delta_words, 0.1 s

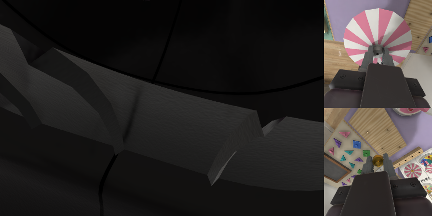R 237 459 335, 0 100 0, -98 0 21, 28. L 57 449 220, 0 100 0, 95 0 30, 25. Base. Camera 1469, 0 86 52, 100 0 0

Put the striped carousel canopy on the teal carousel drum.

R right 0 close 10 L down 2 near 1 close 10 B500500500
